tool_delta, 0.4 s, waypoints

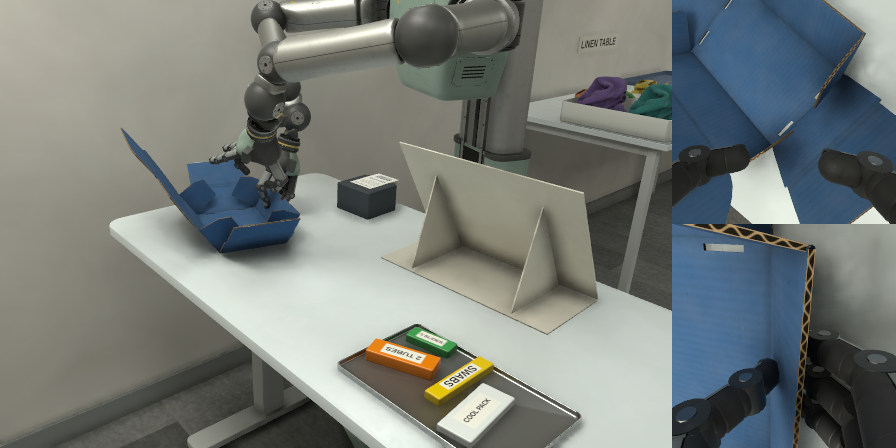R -158 573 1509, -27 95 -16, 82 31 48, 0, tips 0 -11 145, 23 7 146, 0 4 147, -23 2 146. L -164 431 1273, -15 85 50, 84 38 -39, 40, tips 0 30 129, 23 -102 130, 0 -28 131, -23 -101 130. Base. Camera 1361, 1 38 92, 100 -2 0

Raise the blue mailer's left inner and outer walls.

R482501501500499497500t500518491i500487493m500488494r500491495 L498508495512514475499t500500500i500498498m500500500r500498498 B500500500
